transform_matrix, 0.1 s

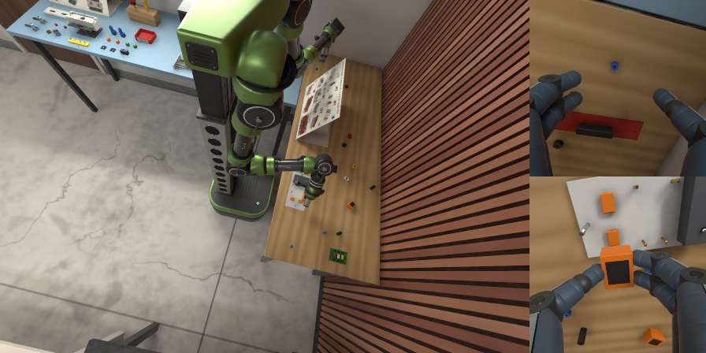R 366 -243 81, 5 2 -100, 9 100 3, 24, tips 0 -21 144, 12 20 146, -12 20 146. L 322 736 103, 0 0 -100, -11 99 0, 72, tips 0 45 145, 12 -44 147, -12 -44 147. Base. Camera 133 -630 1069, 1 41 -91, 97 21 11
right matrix: -0.994 0.093 0.050 0.366 0.094 0.995 0.025 -0.243 -0.048 0.029 -0.998 0.081; gripper: 0.024; thumb: 0.000 -0.021 0.144; index: 0.012 0.020 0.146; middle: -0.012 0.020 0.146
left matrix: -0.994 -0.113 -0.002 0.322 -0.113 0.994 0.003 0.736 0.001 0.003 -1.000 0.103; gripper: 0.072; thumb: 0.000 0.045 0.145; index: 0.012 -0.044 0.147; middle: -0.012 -0.044 0.147
base: 0.000 0.000 0.000

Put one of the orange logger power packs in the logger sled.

right matrix: -0.999 0.052 0.006 0.353 0.052 0.999 0.003 -0.247 -0.006 0.003 -1.000 0.080; gripper: 0.009; thumb: 0.000 0.000 0.136; index: 0.012 0.003 0.140; middle: -0.012 0.002 0.139
left matrix: -0.994 -0.113 -0.002 0.322 -0.113 0.994 0.003 0.737 0.001 0.004 -1.000 0.103; gripper: 0.071; index: 0.012 -0.044 0.146
